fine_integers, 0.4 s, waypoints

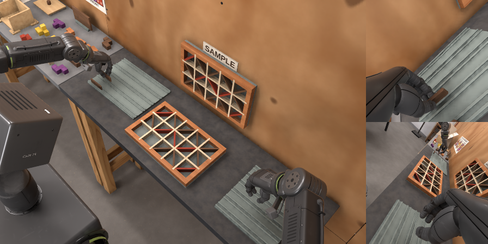R 500 -252 131, 0 0 -100, 17 99 0, 14, tips 13 26 104, 20 53 105, 5 53 105, -9 33 55, -17 33 50. L 535 475 58, 1 0 -100, -100 2 -1, 1, tips 13 -33 104, 19 -47 106, 6 -47 105, -8 -34 51, -17 -34 45. Base. Camera 41 -435 995, 45 45 -78, 71 -70 0
49961,-25182,13064,-2681,-31272,-19,1392,1305,2619,10443,1953,5260,10499,532,5283,10480,-852,3343,5518,-1742,3277,5004,53517,47452,5825,-21993,22391,-79,142,1258,-3324,10448,1931,-4726,10551,565,-4727,10524,-785,-3406,5069,-1734,-3407,4541,0,0,0

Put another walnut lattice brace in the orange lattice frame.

49975,-25183,13057,-2683,-31272,-33,1422,1311,2598,10446,1906,5237,10495,534,5277,10483,-859,3346,5481,-1774,3279,5030,51565,36690,6934,-19220,24989,-362,19,1436,-4593,9999,1799,-3963,10265,502,-4069,10227,-888,-3405,4915,-1742,-3407,4301,1,9,0
